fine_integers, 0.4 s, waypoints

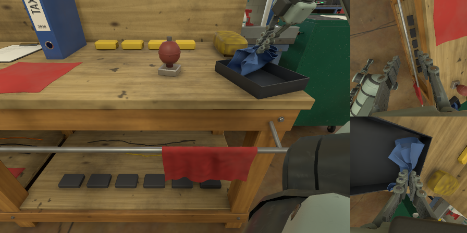R 357 -680 965, 46 -21 -86, 78 -36 51, 4. L 651 103 1047, 25 -24 -94, 66 -67 35, 44. Camera 131 -62 1106, 58 -58 -58, -70 -71 0
35742,-68026,96501,22458,14413,3894,408,65116,10288,104730,25998,10680,1949,4410

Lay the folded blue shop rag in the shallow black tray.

31902,-66314,92514,22288,14377,4004,0,65106,10295,104722,25998,10682,1955,4410
